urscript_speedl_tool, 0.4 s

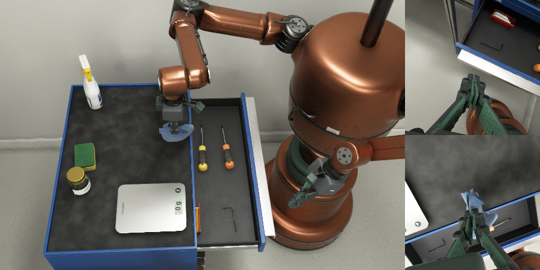R -65 1139 849, 0 99 12, 2 -12 99, 3. L 314 1206 616, -42 90 -10, -23 0 97, 0. Camera 1369, 2 81 59, 100 -2 0

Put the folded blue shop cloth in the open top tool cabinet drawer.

speedl(in_tool([-0.203, -0.111, -0.013, -0.19, 0.01, -0.08]), a=5) # right
rq_move(244) # right
speedl(in_tool([0.000, 0.000, 0.000, 0.00, 0.00, 0.00]), a=5) # left
rq_move(255) # left
